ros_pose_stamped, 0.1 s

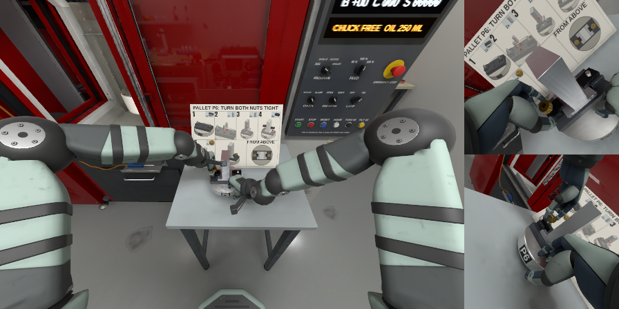R 476 -1 951, 12 18 -98, 87 45 19, 22, tips 13 15 105, 13 63 106, 5 36 62, -9 34 55. L 548 77 1002, -2 -14 -99, -100 1 2, 23, tips 12 -15 104, 13 -64 105, 6 -37 62, -8 -34 55. Base. Head 0 43. Camera 132 0 1480, 73 0 -69, 0 -100 0
right_pose: {position: {x: 0.4763, y: -0.0011, z: 0.9507}, orientation: {x: 0.513, y: 0.851, z: 0.108, w: 0.006}}
right_gripper: {position: 0.0223}
right_thumb: {thumb_x: 0.0130, thumb_y: 0.0151, thumb_z: 0.1049}
right_index: {index_x: 0.0128, index_y: 0.0635, index_z: 0.1056}
right_middle: {middle_x: 0.0052, middle_y: 0.0364, middle_z: 0.0621}
right_ring: {ring_x: -0.0088, ring_y: 0.0337, ring_z: 0.0554}
left_pose: {position: {x: 0.5485, y: 0.0769, z: 1.0022}, orientation: {x: 0.703, y: -0.708, z: 0.044, w: 0.059}}
left_gripper: {position: 0.0230}
left_thumb: {thumb_x: 0.0124, thumb_y: -0.0147, thumb_z: 0.1043}
left_index: {index_x: 0.0127, index_y: -0.0638, index_z: 0.1053}
left_middle: {middle_x: 0.0057, middle_y: -0.0370, middle_z: 0.0618}
left_ring: {ring_x: -0.0082, ring_y: -0.0340, ring_z: 0.0553}
base: {forward: 0.0000, left: 0.0000, turn_left: 0.000}
head: {pan: 0.001, tilt: 0.758}

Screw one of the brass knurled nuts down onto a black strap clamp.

right_pose: {position: {x: 0.4730, y: -0.0035, z: 0.9346}, orientation: {x: 0.513, y: 0.854, z: 0.086, w: -0.004}}
right_gripper: {position: 0.0200}
right_thumb: {thumb_x: 0.0129, thumb_y: 0.0152, thumb_z: 0.1049}
right_index: {index_x: 0.0134, index_y: 0.0589, index_z: 0.1058}
right_middle: {middle_x: 0.0052, middle_y: 0.0364, middle_z: 0.0622}
right_ring: {ring_x: -0.0088, ring_y: 0.0337, ring_z: 0.0555}
left_pose: {position: {x: 0.5467, y: 0.0768, z: 1.0020}, orientation: {x: 0.702, y: -0.708, z: 0.047, w: 0.056}}
left_gripper: {position: 0.0232}
left_thumb: {thumb_x: 0.0122, thumb_y: -0.0149, thumb_z: 0.1043}
left_index: {index_x: 0.0125, index_y: -0.0643, index_z: 0.1054}
left_middle: {middle_x: 0.0057, middle_y: -0.0370, middle_z: 0.0619}
left_ring: {ring_x: -0.0082, ring_y: -0.0340, ring_z: 0.0554}
base: {forward: -0.0001, left: 0.0000, turn_left: 0.000}
head: {pan: -0.001, tilt: 0.757}
